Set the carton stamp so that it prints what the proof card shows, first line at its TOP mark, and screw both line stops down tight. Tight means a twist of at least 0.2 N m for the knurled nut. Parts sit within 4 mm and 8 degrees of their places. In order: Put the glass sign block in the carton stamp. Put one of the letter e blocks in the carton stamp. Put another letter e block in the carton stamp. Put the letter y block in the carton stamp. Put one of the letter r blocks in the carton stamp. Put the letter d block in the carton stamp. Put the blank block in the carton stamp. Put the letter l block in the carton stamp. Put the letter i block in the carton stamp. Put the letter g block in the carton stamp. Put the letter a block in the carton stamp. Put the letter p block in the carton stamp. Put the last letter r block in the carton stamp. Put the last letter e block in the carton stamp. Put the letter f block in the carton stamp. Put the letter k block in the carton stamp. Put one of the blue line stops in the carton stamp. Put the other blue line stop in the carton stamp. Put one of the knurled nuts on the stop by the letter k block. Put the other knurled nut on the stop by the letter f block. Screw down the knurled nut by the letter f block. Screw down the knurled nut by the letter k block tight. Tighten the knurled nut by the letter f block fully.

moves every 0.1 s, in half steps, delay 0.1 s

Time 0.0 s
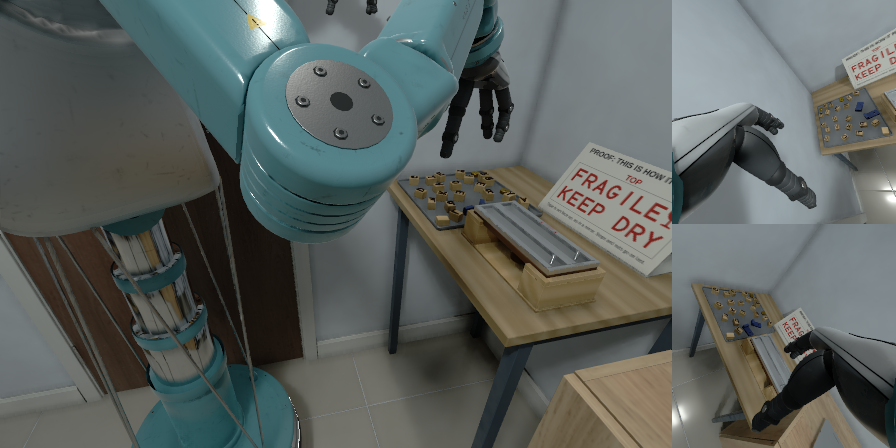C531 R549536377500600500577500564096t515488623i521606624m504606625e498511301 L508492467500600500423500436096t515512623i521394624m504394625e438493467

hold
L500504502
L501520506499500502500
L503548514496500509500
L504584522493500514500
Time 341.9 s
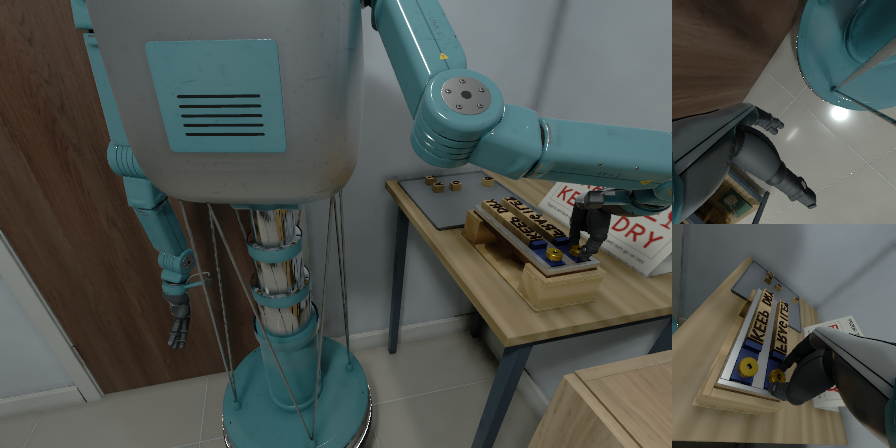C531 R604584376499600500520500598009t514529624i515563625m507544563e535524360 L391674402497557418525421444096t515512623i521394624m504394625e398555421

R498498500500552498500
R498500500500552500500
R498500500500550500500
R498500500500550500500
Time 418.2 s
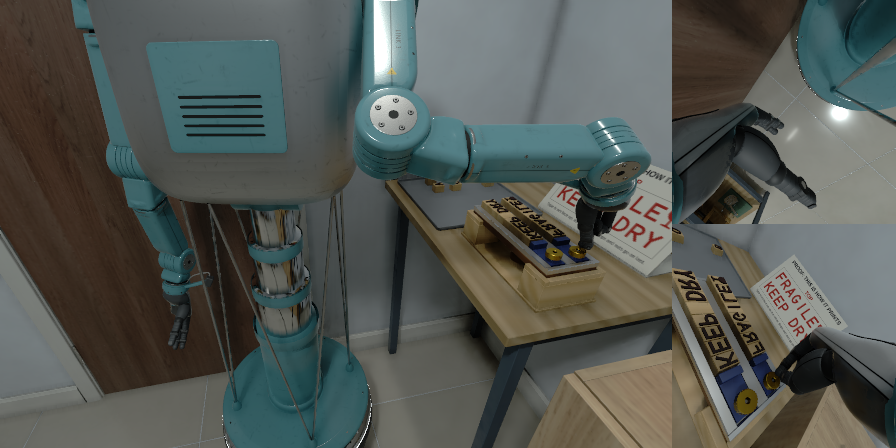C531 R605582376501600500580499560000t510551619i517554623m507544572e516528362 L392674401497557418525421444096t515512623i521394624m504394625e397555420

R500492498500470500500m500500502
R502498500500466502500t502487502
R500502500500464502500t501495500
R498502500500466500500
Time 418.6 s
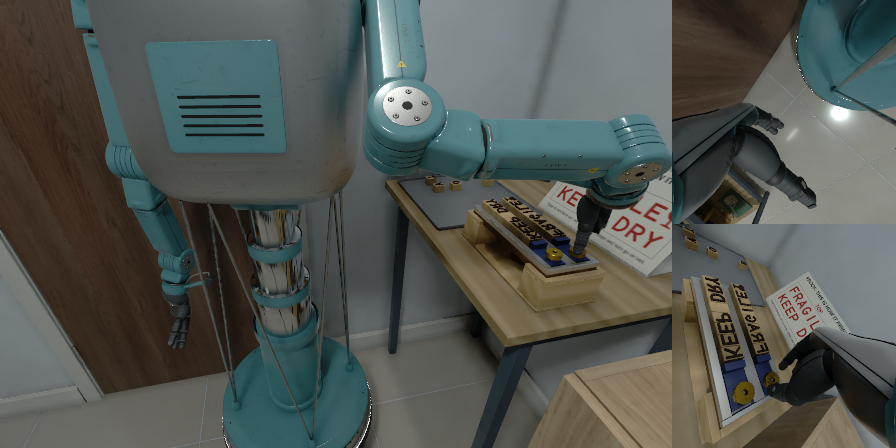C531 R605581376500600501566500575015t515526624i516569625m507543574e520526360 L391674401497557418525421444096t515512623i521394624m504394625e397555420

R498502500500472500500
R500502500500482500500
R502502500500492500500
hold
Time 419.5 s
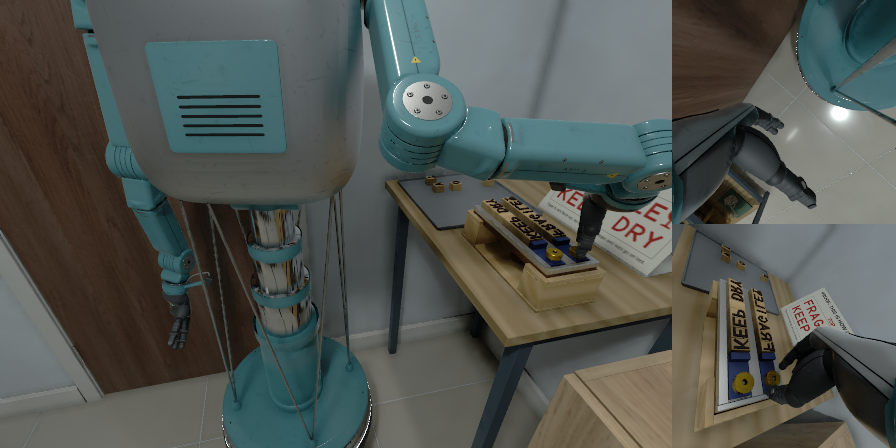C531 R605582376500600501551500586017t515525624i516569625m507543574e525524359 L391674402497557418525421444096t515512623i521394624m504394625e397555420

R500516500
R500514500
R500508502
hold
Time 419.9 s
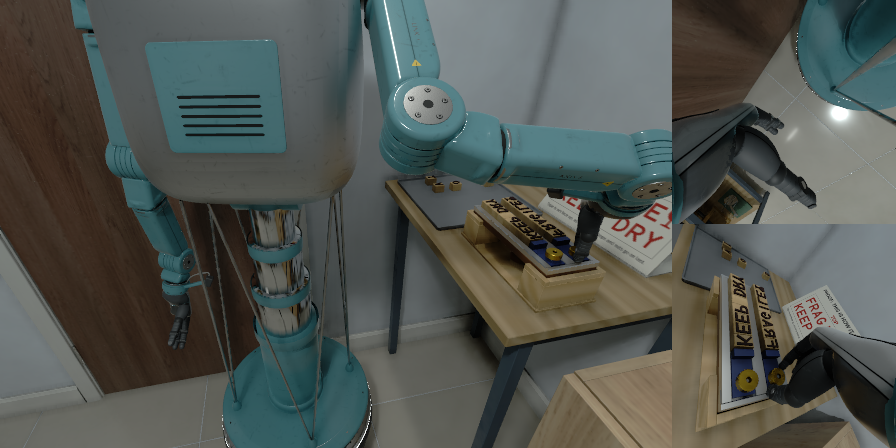C531 R605585376500600501551500586017t515525624i516569625m507543574e526526360 L391674402497557418525421444096t515512623i521394624m504394625e397555420

hold
Rt500504500i499496500
hold
R500504500500502500500t500505500i500496500
R500504498500506500500t500504500i501500500
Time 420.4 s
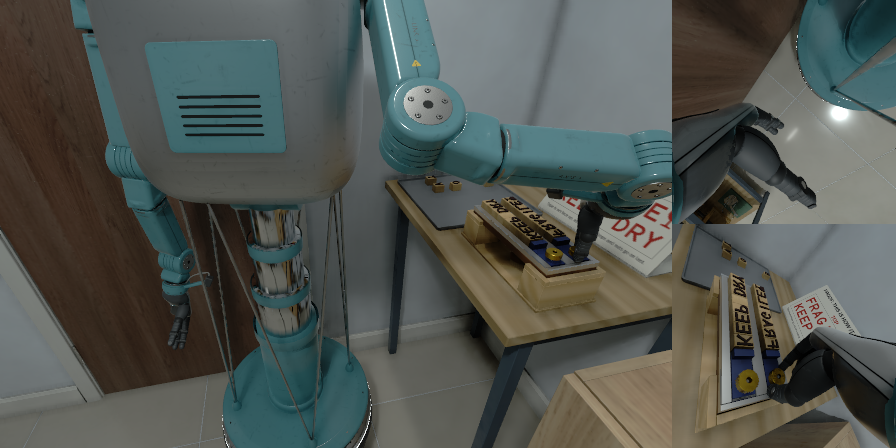C531 R605585376500600500551500586014t515526624i515567625m507543574e526526360 L391674402497557418525421444096t515512623i521394624m504394625e397555420

R498502499500512500500t500504500i500501500
R498502500500516500500t500505500
R500504500500518500500t501501500i500498500
R500504500500518500500t501507498i501492498m500500499
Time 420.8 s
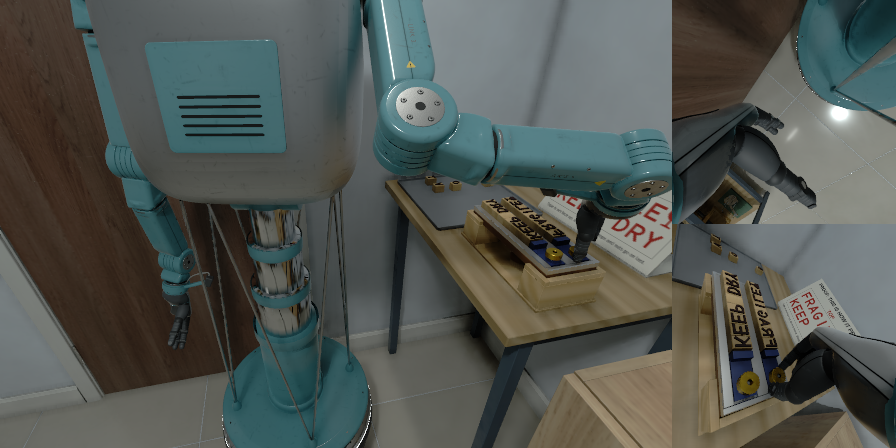C531 R604585376500600500559500581011t514529625i515567625m507543574e524526360 L391674402497557418525421444096t515512623i521394624m504394625e397555420

R500504502500516500500t501508498i501491498m500500497
R499504502500512500500t501510497i501490497
R499502502500508500500t502510497i501490497m500500497
Rt503511497i502489497m500500497
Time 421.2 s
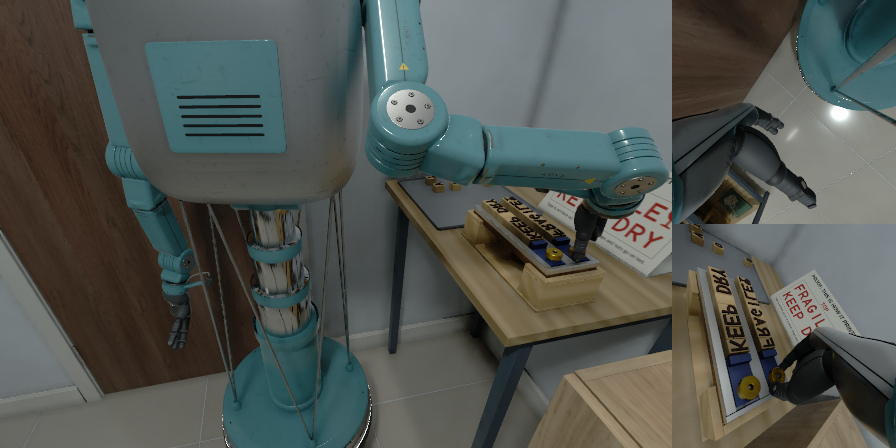C531 R605585376500600500567500575009t513530624i515565625m507544572e521527361 L391674402497557418525421444096t515512623i521394624m504394625e397555420

Rt503512497i502488497
Rt503513497i502488497m500500498
Rt503515496i502487496
R498502500502504501500
R498502500502510501500t503516495i502485495m500500499
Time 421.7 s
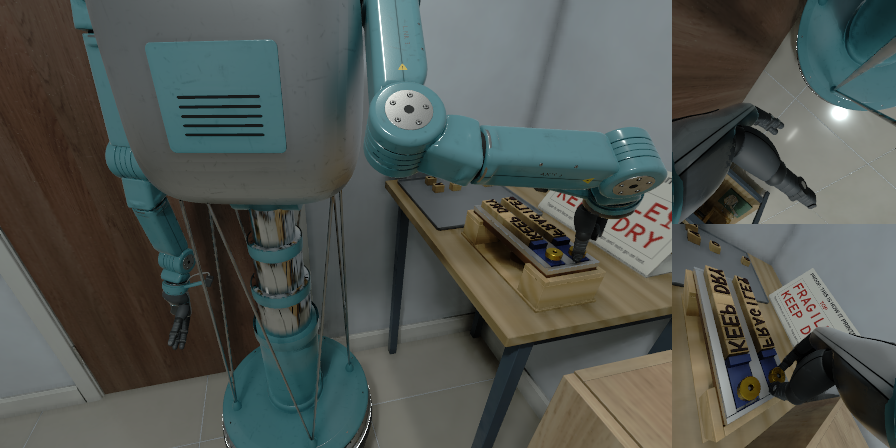C531 R605585376500600500567500574009t514530624i516564625m507544569e521527361 L391674401497557418525421444096t515512623i521394624m504394625e397555420

R499502502500516500500t504517495i502484495m500500498
R499502502500522500500t504518494i502483494
R499502502500522500500t505519494i503482494e484492496
R498502500500516500500t506520494i503481494
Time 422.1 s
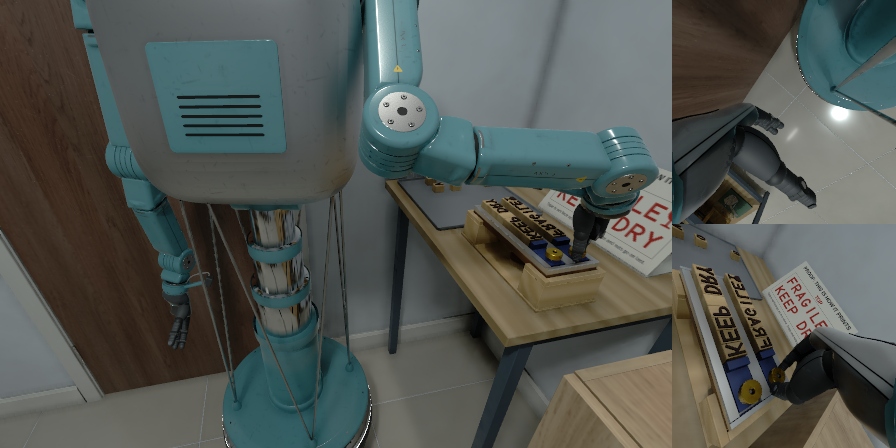C531 R605585375500600500575500566008t512531624i515564625m507544567e518527362 L391674401497557418525421444096t515512623i521394624m504394625e397555420

R498502500500510500500t507521493i503481493m500501499e492490494
Rt507522493i503480493
Rt508523492i503479492m500501499
R499502502
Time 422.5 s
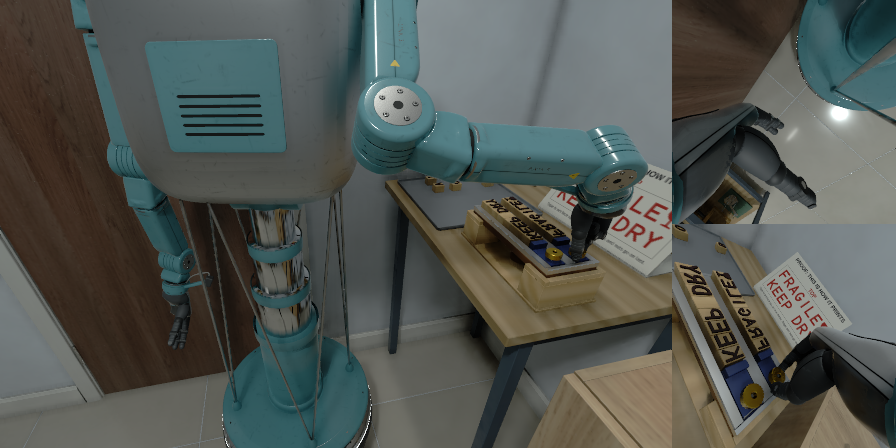C531 R605585375500600500580500560008t512531624i515563625m507544566e517525360 L391674402497557418525421444096t515512623i521394624m504394625e398555421

Rt508525491i503477491m500500499
Rt504513496i502488496
Rt501500500i501500500m500500501
Rt500499500i500501500m500500501
Rt500498500i500502500
Rt501498500i500502500
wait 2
Ri500502500
R500502500500494500500
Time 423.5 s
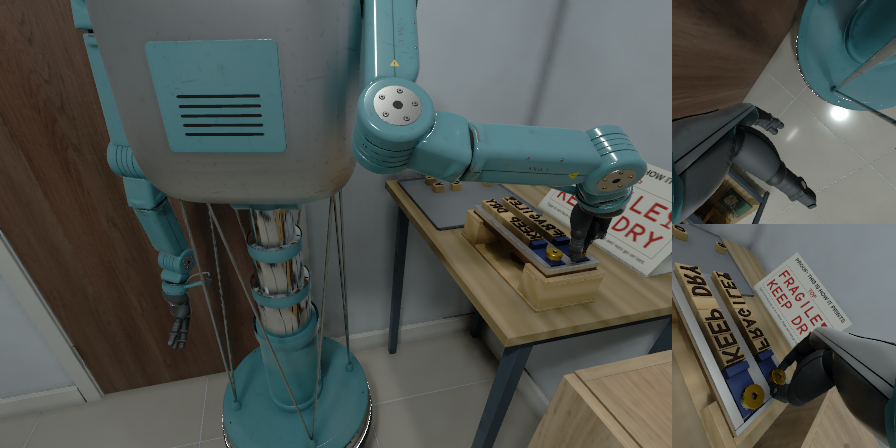C531 R604585376500600500580500560012t511528624i516566625m507545566e517525360 L391674402497557418525421444096t515512623i521394624m504394625e398555421

R500502502500484500500e514486488
R500502502500472500500t501499500
R500502500500466500500
R500502500500464500500
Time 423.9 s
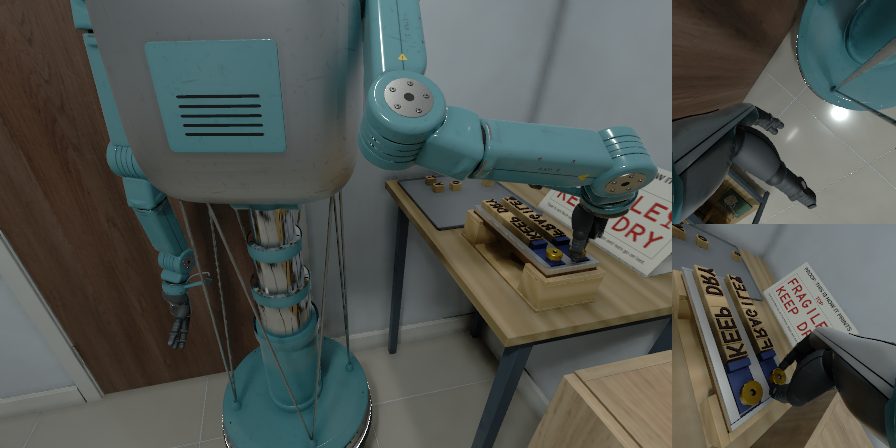C531 R604585376500600500571500571014t512527624i515568625m507545566e519523358 L391674402497557418525421444096t515512623i521394624m504394625e398555421

R500502500500464500500
R500502500500474500500t503498501i500501501m499499508
R502502500500488500500t502502500i500499500
Rt502506499i500495499m500499504
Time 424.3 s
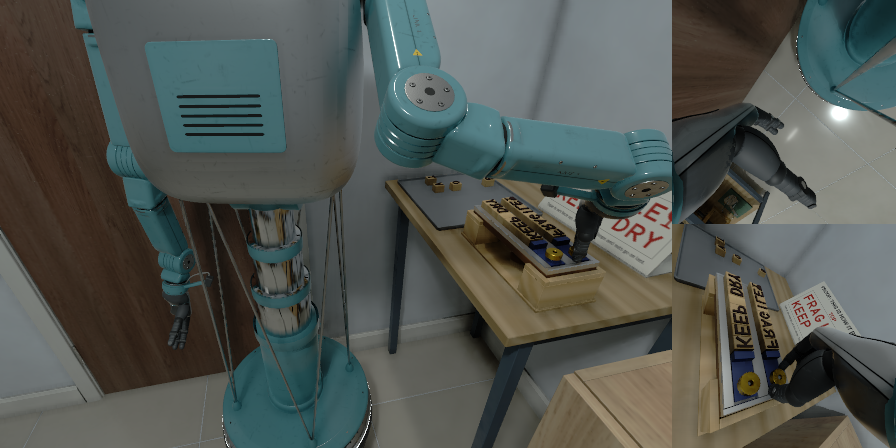C531 R604585376500600500554500584014t514527624i515568625m506544570e525522357 L391674402497557418525421444096t515512623i521394624m504394625e397555421

Rt501499500i499500500m500500502
R500502500t501498501m500500501
Rt501498501i500498501
R500502498
Ri500496500
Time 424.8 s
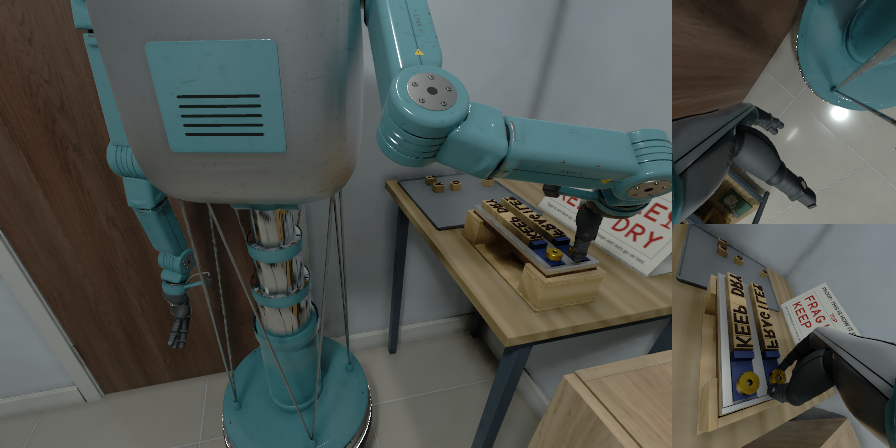C531 R604585376500600500554500584013t515527625i515566625m506543574e525522357 L391674402497557418525421444096t515512623i521394624m504394625e397555421

Ri500494500
R500504498i500494500
Rt500508498i501492498
Rt502524492i504478491m500500498
Rt504538484i507466482m500500497
Rt505541481i508463479
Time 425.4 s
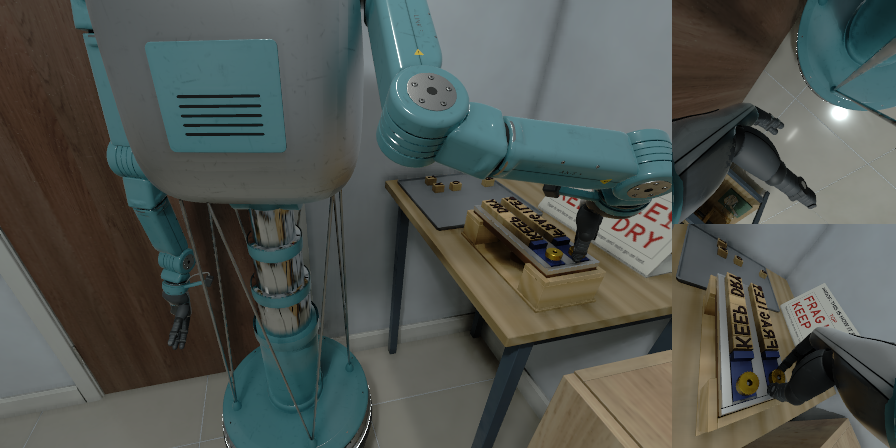C531 R605585376500600501554499584010t515528624i515562626m506543574e525522357 L391674402497557418525421444096t515512623i521394624m504394625e397555421

Ri508462479m500500497
Rm500500497
Ri508463479m500500497
R500504498500516502500m500500497
R499504496499546502500e468484490
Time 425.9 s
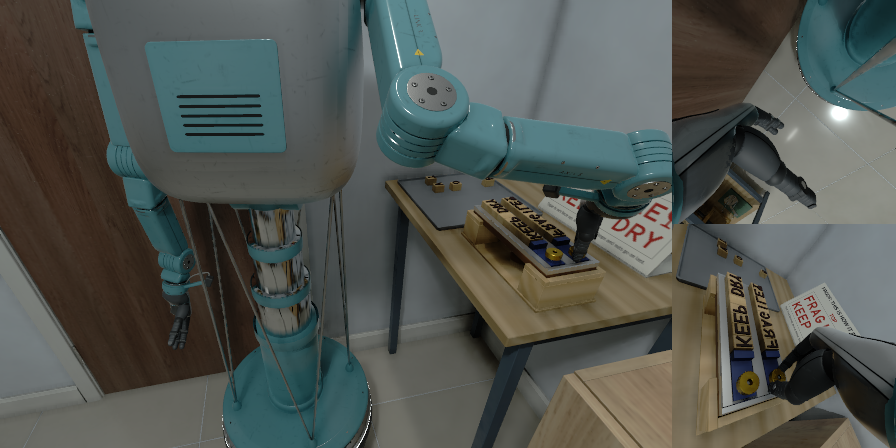C531 R604585376500600500554499584008t515530624i515562625m506544569e525522357 L391674402497557418525421444096t515512623i521394624m504394625e397555421

R499504496498566500500t506540480m500500497e459462477
R499504496498570499500e466448472
R501502496500556500500t512540480m500500497e480458478
hold
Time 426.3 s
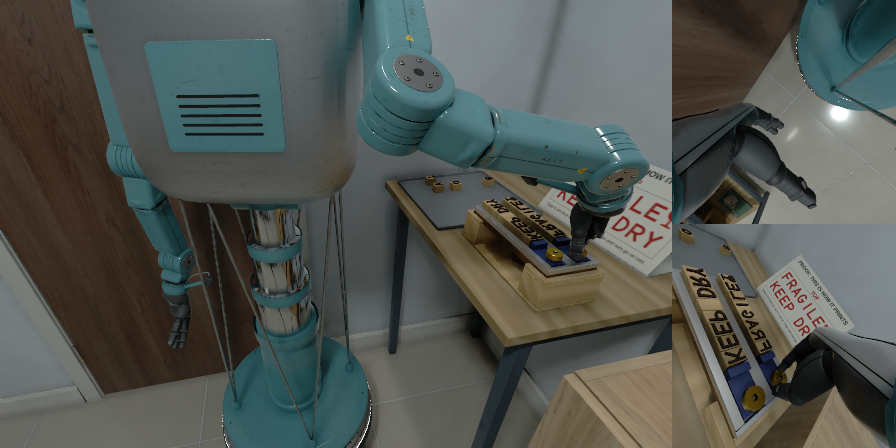C531 R604585376499600500582501557007t507530623i517561625m506544566e519515354 L391674402497557418525421444096t515512623i521394624m504394625e397555420

R500502494500510498500t518540481m500501498
hold
hold
Rt519540480i506465481
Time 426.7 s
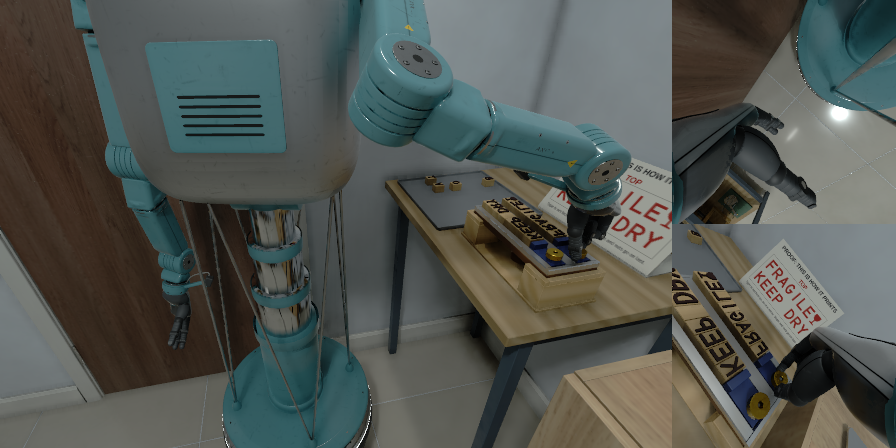C531 R604585376500600501588500547007t505530623i517560625m506544563e517513353 L391674402497557418525421444096t515512623i521394624m504394625e397555420

Rt520540480e505492497
R502502491
R503502489t521540479e511486493
R505502488
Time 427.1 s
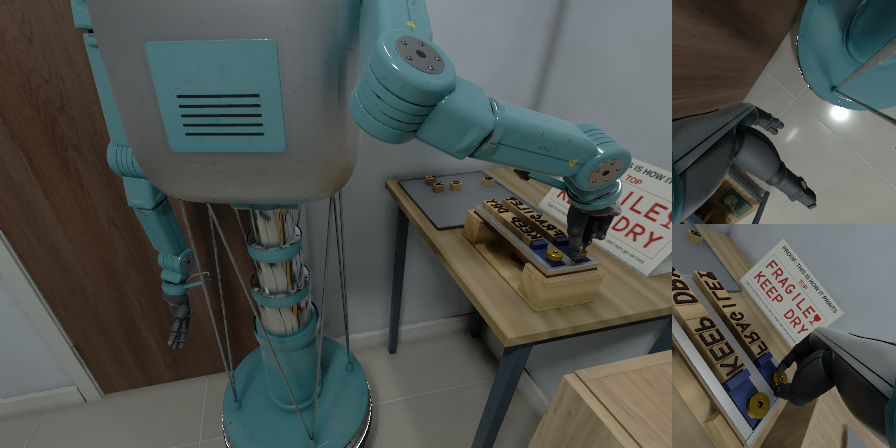C531 R604585376500600501588500547007t506530623i517560625m506545563e518512352 L391674402497557418525421444096t515512623i521394624m504394625e398555421

R505502486e509486494
Rt520541479 Le498500492
hold
hold
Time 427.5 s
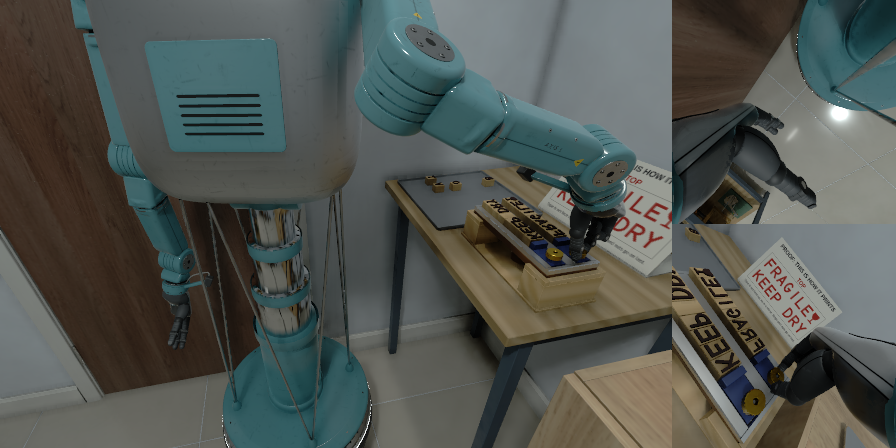C531 R605585375501600500588499547007t513531624i516561625m506545563e519510351 L391674402497557418525421444096t515512623i521394624m504394625e397555421

Rt511536481i508466481
Rt508533482
Rt504518493i503481492
Rt501500500i500499500
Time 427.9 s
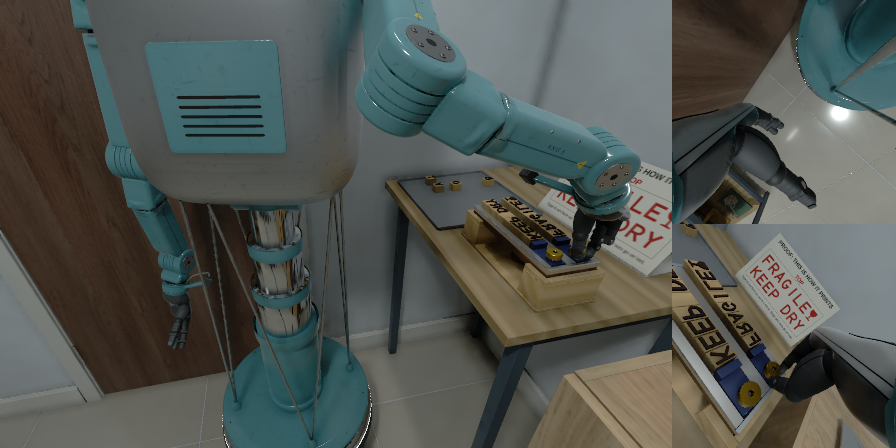C531 R606585373501600499589499546001t519536623i516560625m507545563e519509351 L391674401497557418525421444096t515512623i521394624m504394625e397555420

Rt500499500i500501500
Rt500499500i500502500
Rt501499500i500502500
Rt501499499i500503500
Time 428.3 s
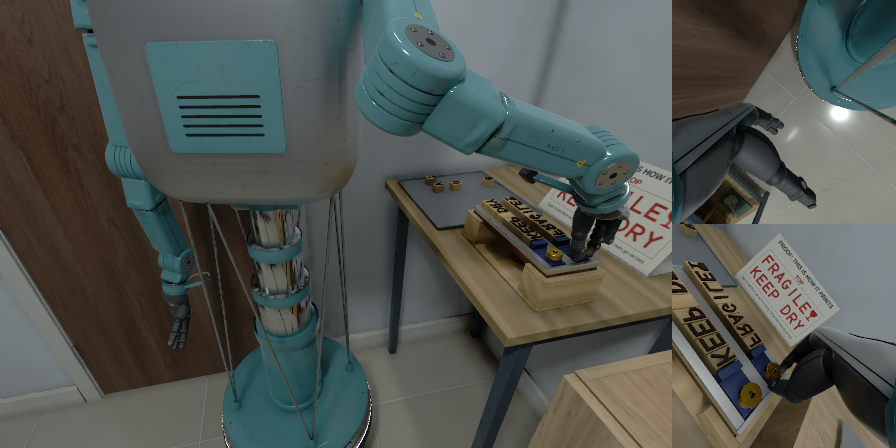C531 R605585373501600499589500546005t518533623i515561625m507545563e519509351 L391674401497557418525421444096t515512623i521394624m504394625e397555420

Rt501494500i500506500m500500502
Rt500493500i500507500m500499507
Rt499493501i500508500m500500506
Rt498497501i500507501m500500503
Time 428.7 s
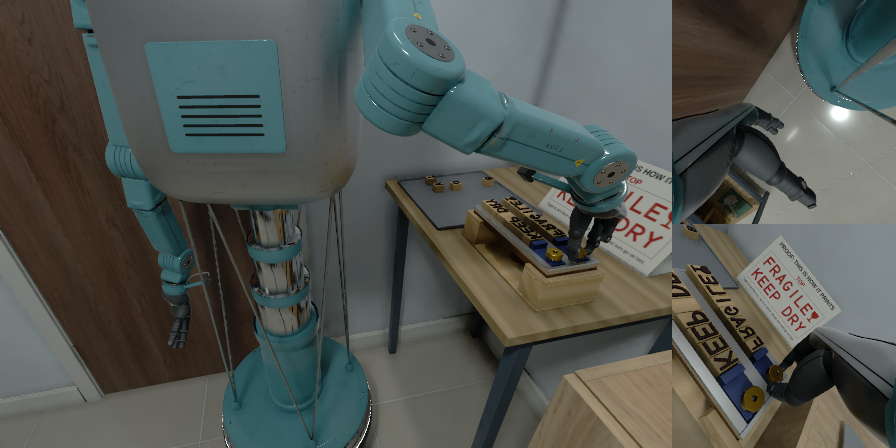C531 R605585374500600500589500546013t517527623i515566625m507544565e519510351 L391674402497557418525421444096t515512623i521394624m504394625e397555420

Ri500506501m500499504
Rt499501500i500502500m500499505
Rt500508499i501493499m500500503
Rt500515497i501485497m500501498
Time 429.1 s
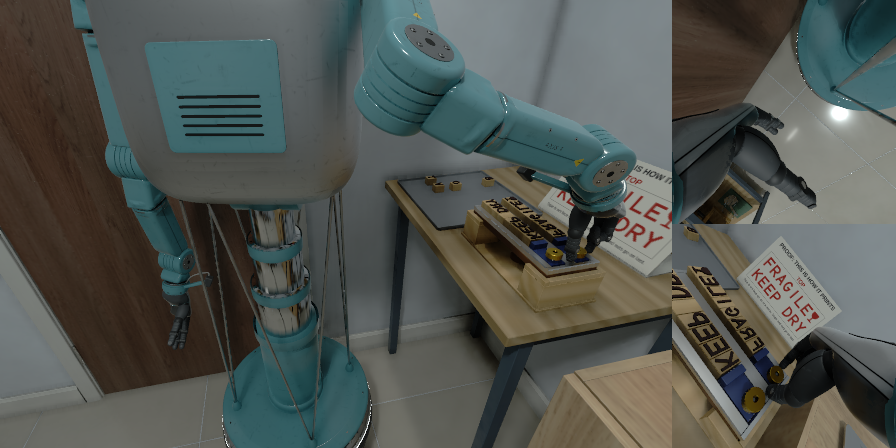C531 R605585375500600500589500546018t516524624i515572625m507543571e519510351 L391674402497557418525421444096t515512623i521394624m504394625e397555420

Rt501517496i502483496m500500497
R500498500m500500497
R500492502t500510497i501491498m500500497
R500484502500498500500t500502500i500499500m500500497e496500501
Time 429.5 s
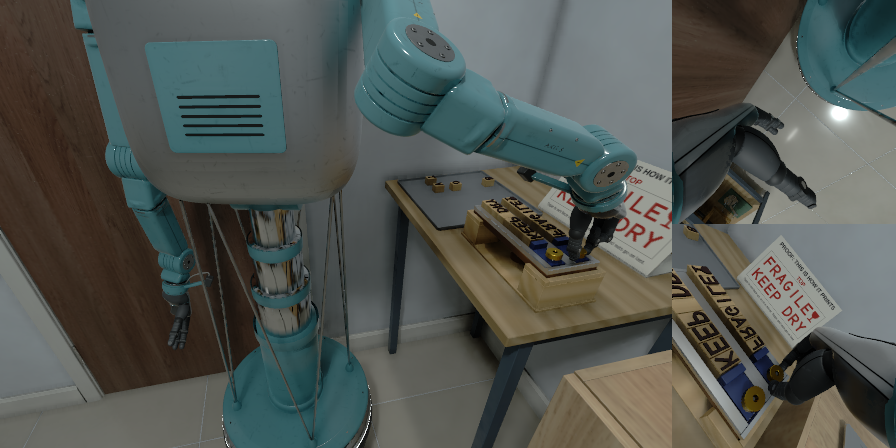C531 R605585374500600500589500546008t516531623i516565624m507543570e519509351 L391674401497557418525421444096t515512623i521394624m504394625e397555420

R501476504500494500500t499496501i499504501m500500497 Le500500500
R500474506500484500500t501496501m499500500e500498498
R497478505500474500500t500493501m499500507 Le499500494
R499482504502470500500e510500499
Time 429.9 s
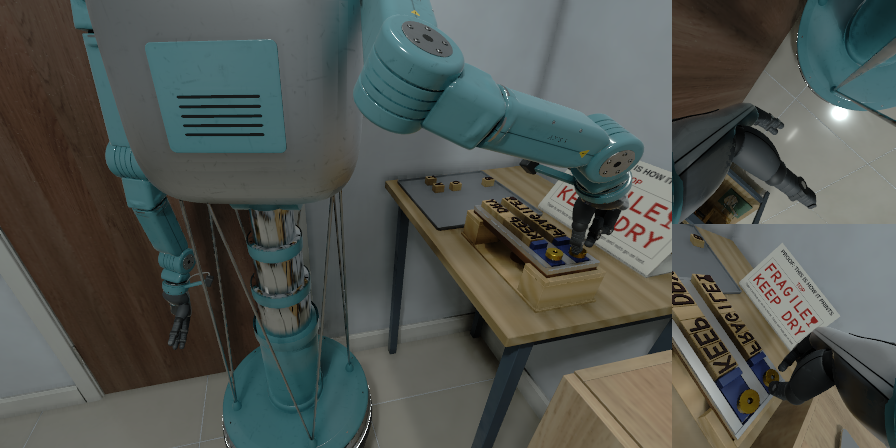C531 R605581375500600500586500551011t515529624i515567625m507544567e519509351 L391674402497557418525421444096t515512623i521394624m504394625e397555419

R500488506500470500500m500500506 Le501498506
R499496504500478500500
R499498502
hold
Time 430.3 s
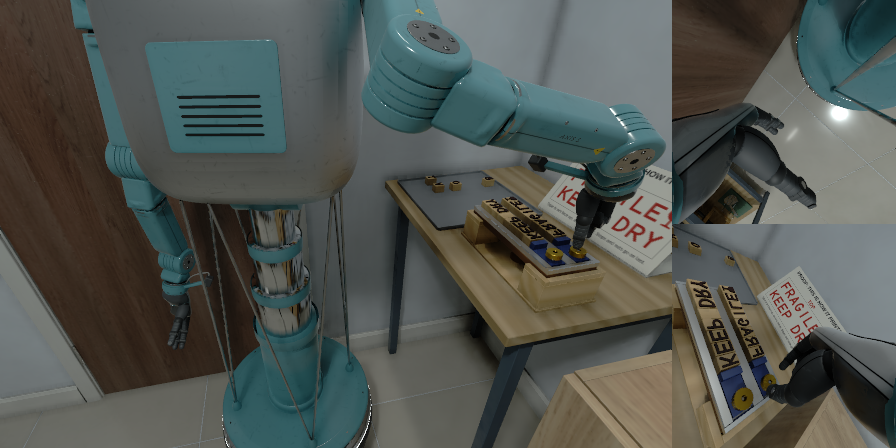C531 R605578376500600500574500567016t515525624i515569625m506543574e521509350 L391674401497557418525421444096t515512623i521394624m504394625e397555420

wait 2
Rt500499500i500502501m500500501
Rt500491501i501511502m500501509
Rt500478502i502523502m498513534
Rt500469500i502527500m497544548
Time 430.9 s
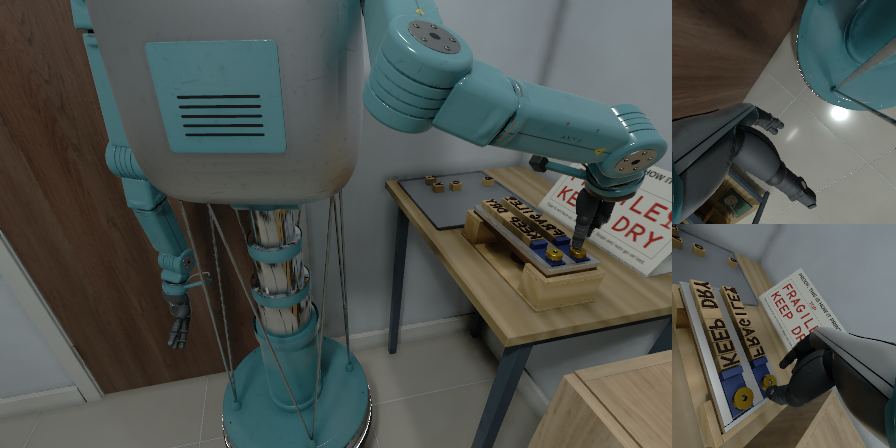C531 R604578376500600500574500568023t515521625i516575627m506543579e521509350 L391674402497557418525421444096t515512623i521394624m504394625e397555420

Rt500471498i505526497m498558541
Rm500545519
Rm501525502
Rt500497499m501512499
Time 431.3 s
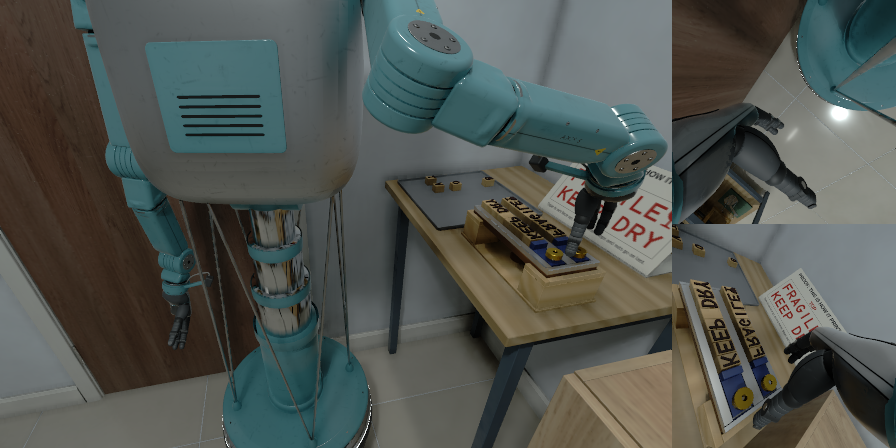C531 R604578376500600500574500568096t515490624i520604625m504597626e521509350 L391674402497557418525421444096t515512623i521394624m504394625e397555420

hold
hold
Rm500501500
Rt500510501i500495501m500494500
Rt500515501i500489501m500488500
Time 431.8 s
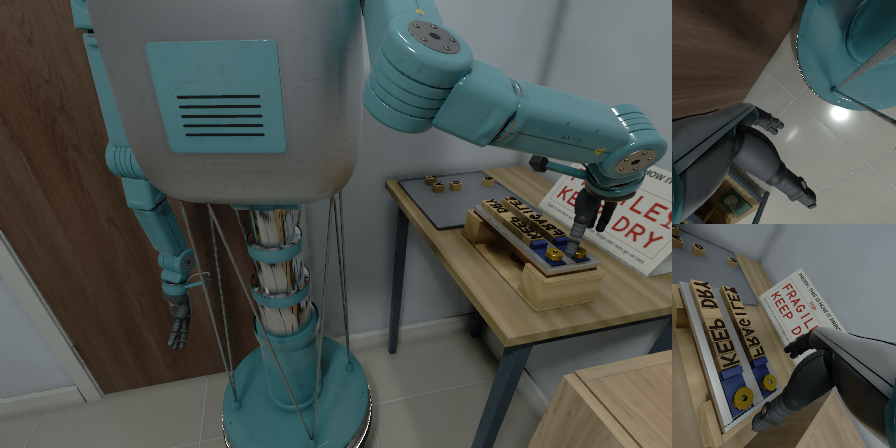C531 R604578376500600500574500568096t515488623i521606624m504606625e521509350 L391674402497557418525421444096t515512623i521394624m504394625e397555420

Rt500515501i500487501m500488500
Rt500512500i500488500m500488500
Rt500513500i500489500m500488500
Rt500514500i500489500m500488500
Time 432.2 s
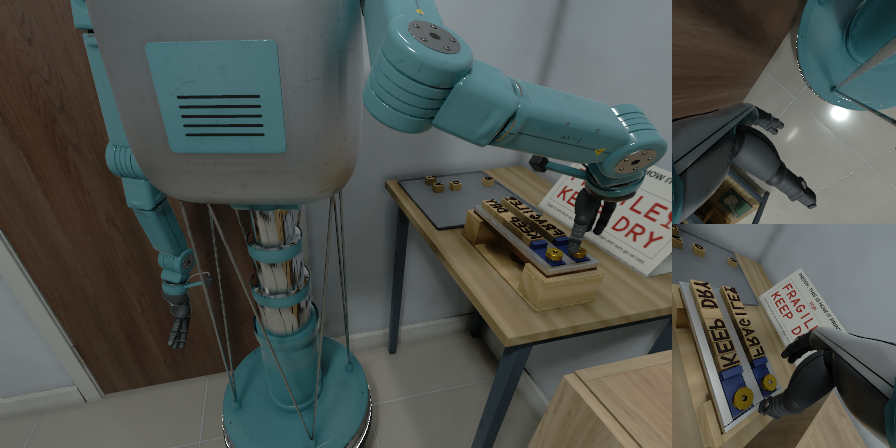C531 R604578376500600500574500568070t515505624i521590625m505591625e521509350 L391674402497557418525421444096t515512623i521394624m504394625e397555420

Rt500513500i500489500m500488500
Rt500510500i500489500m500488500
Rt500498500i501500500m500499500
Rt501509498i500493499m500497499
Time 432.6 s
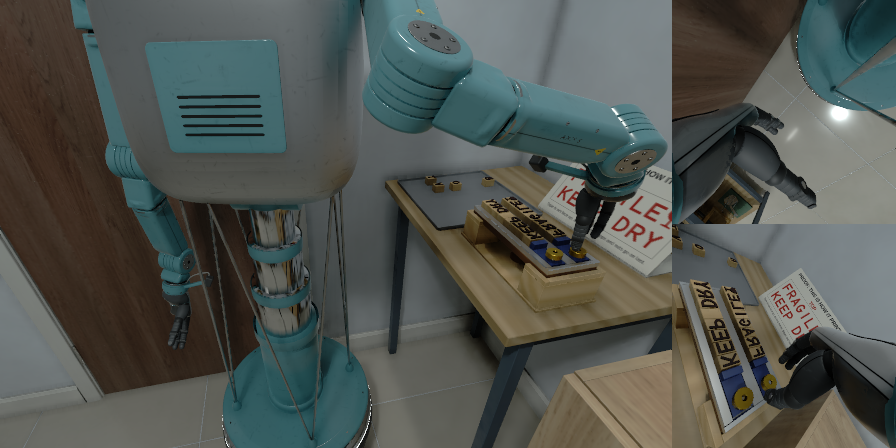C531 R604578376500600500574500568042t515520624i521577626m505577625e521509350 L391674402497557418525421444096t515512623i521394624m504394625e397555420

Rt500499500i500497500m499498500
Rt500503500i500495500m499495500
Ri500497500m500496500
Rt500508499i500494499
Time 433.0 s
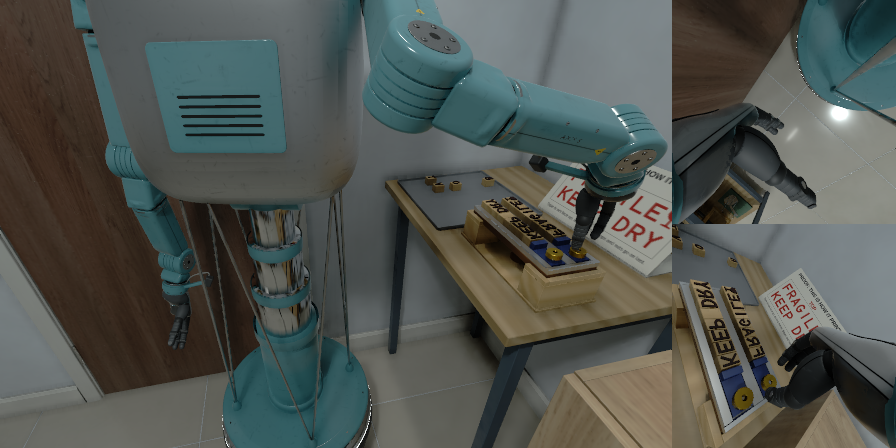C531 R604578376500600500574500568038t515521624i521574625m504574625e521509350 L391674402497557418525421444096t515512623i521394624m504394625e397555420

Rt502522494i500486496m500494498
Rt500503500i500498500m500499500
Rt500494501i500504501
Rt499487503
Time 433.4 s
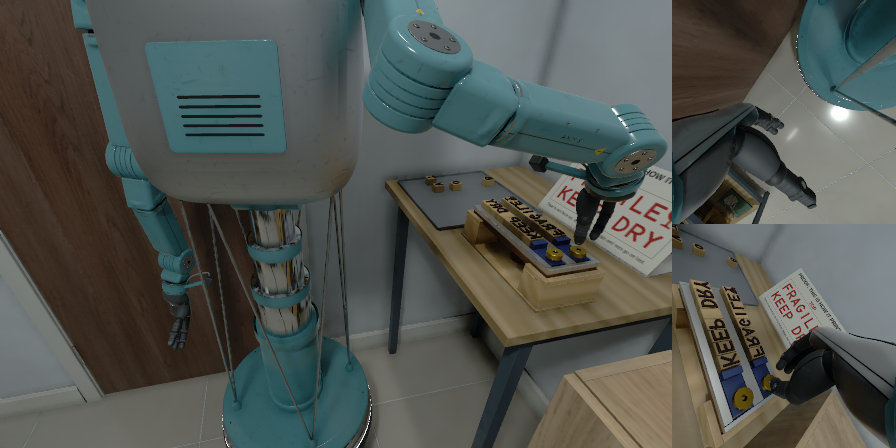C531 R604578376500600500574500568020t516533622i521565624m504570624e521509350 L391674402497557418525421444096t515512623i521394624m504394625e397555420

hold
hold
hold
R500502498
R500506498
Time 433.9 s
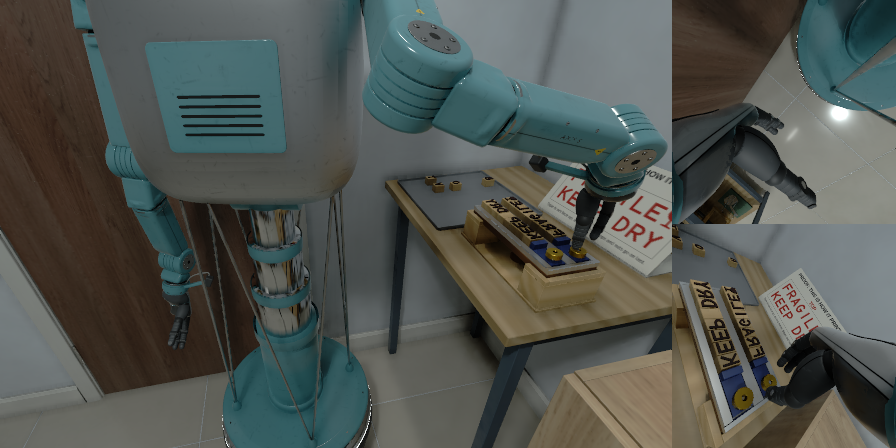C531 R604578376500600500574500568034t515522624i521571625m504572625e521509350 L391674402497557418525421444096t515512623i521394624m504394625e397555420

R500510500
R500510500
R500510500e506498499
Le500500500
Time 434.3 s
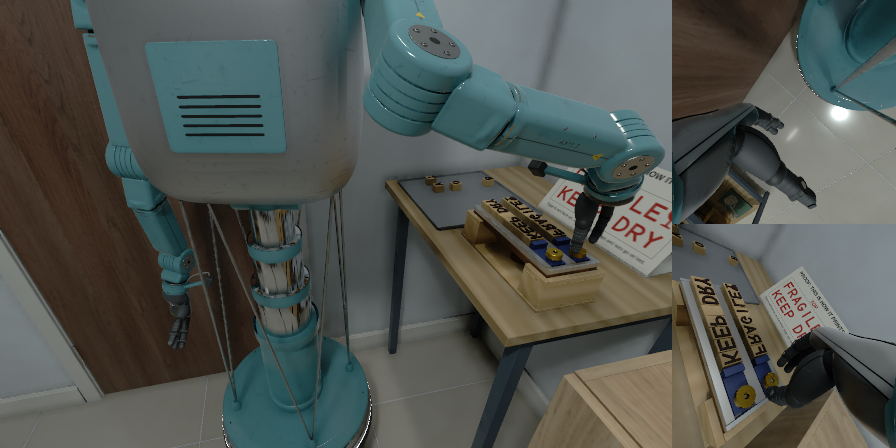C531 R604580376500600500574500567034t515522624i521571625m504572625e521510351 L391674402497557418525421444096t515512623i521394624m504394625e397555420

hold
hold
hold
R498508499
R496514499
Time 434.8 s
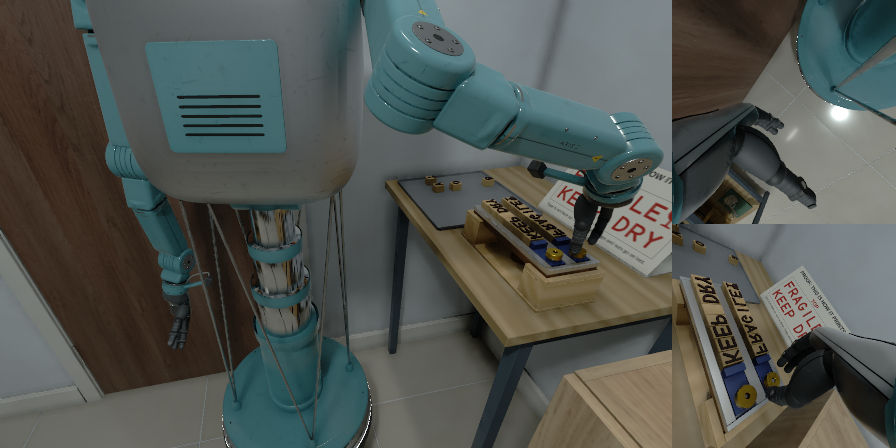C531 R604581376500600500574500568034t515522624i521571625m504572625e522509351 L391674401497557418525421444096t515512623i521394624m504394625e397555420

R498518500
R500518500
R502514501
R500508500
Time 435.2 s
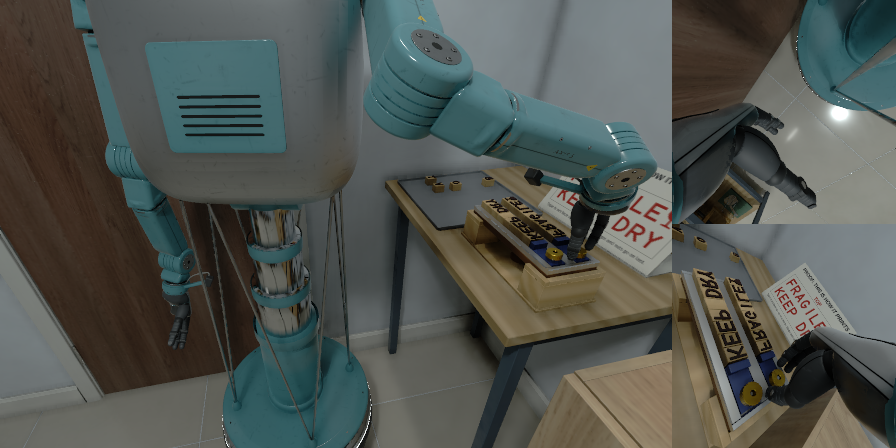C531 R604584376500600500574500568034t515522624i521571625m504572625e522511351 L391674402497557418525421444096t515512623i521394624m504394625e397555420

hold
R500502498
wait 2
Rt500505500i500496500m500496500
hold
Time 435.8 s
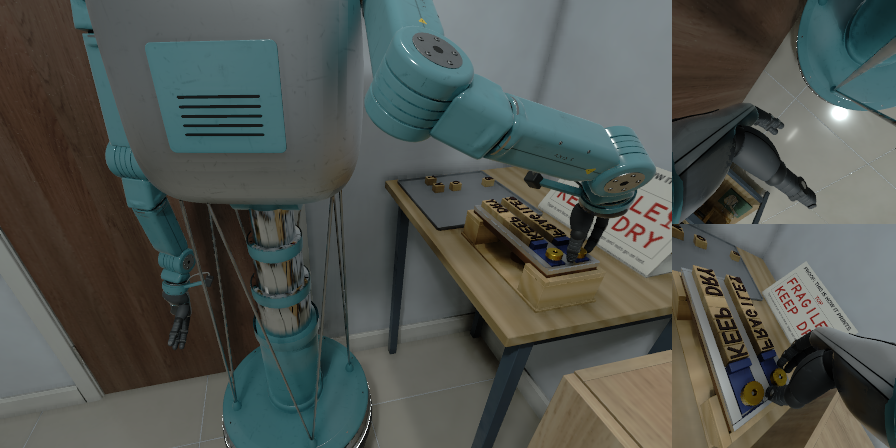C531 R604585376500600500574500568034t515523624i521571625m504572625e522511352 L391674402497557418525421444096t515512623i521394624m504394625e397555420

Ri500496500m500496500
Rt500505500i500496500m500496500
Rt500505500i500496500m500496500
Ri500496500m500496500
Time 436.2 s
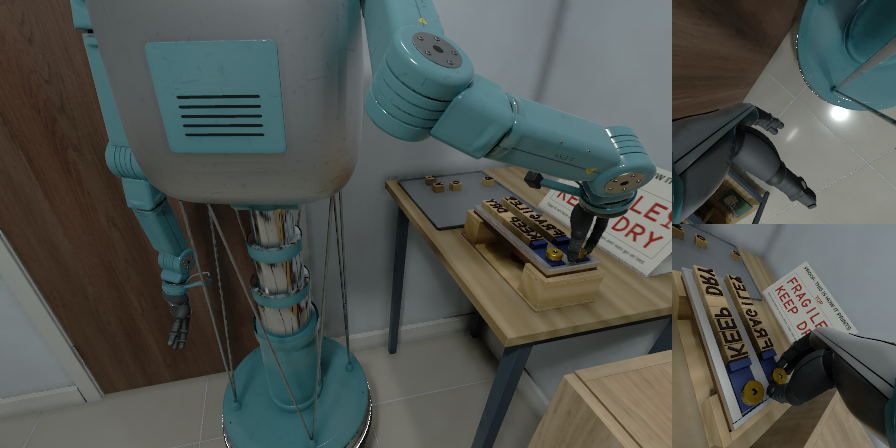C531 R604585376500600500574500567025t515526625i521566625m504567625e522511352 L391674402497557418525421444096t515512623i521394624m504394625e397555420

Rt500505500i501500500m500496500
Rt500505500i500501500m500496500
Rt500502499i500499500m500499500
Rt501514495i499490497m500496498
Rt502525490i499483494m500492496
Rt503532487i499479492m500489495
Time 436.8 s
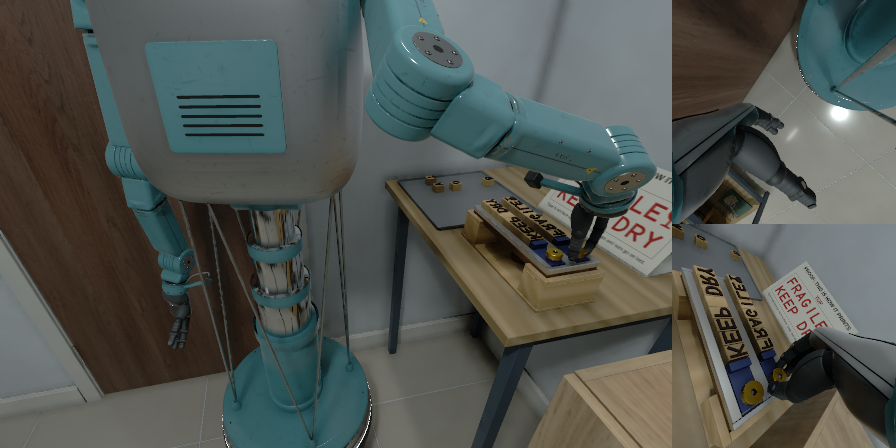C531 R604585376500600500574500568019t516530624i521565625m504563625e522511352 L391674402497557418525421444096t515512623i521394624m504394625e397555420

hold
Rt502529488m501491496
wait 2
R500502500500502500500e503494497
R500502502500514500500
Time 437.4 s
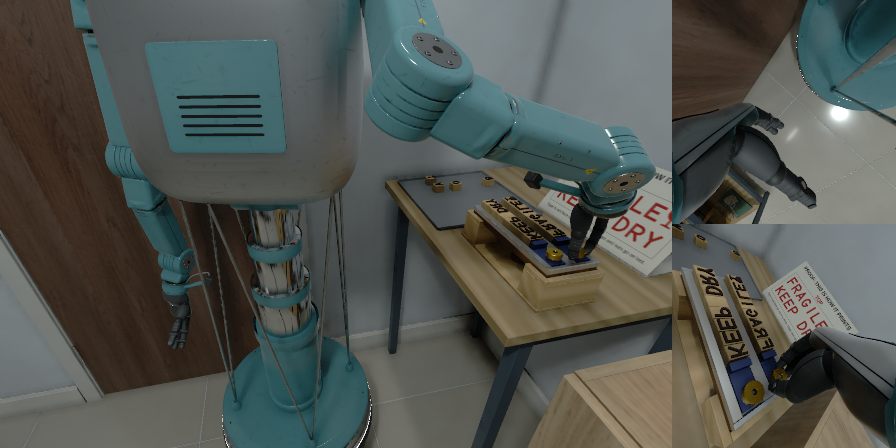C531 R604585376500600500574500567016t516532624i521563625m504562624e522511352 L391674402497557418525421444096t515512623i521394624m504394625e397555420

R500502502500528500500
R500502502500534500500
R502502501500536500500
R502502500500536500500
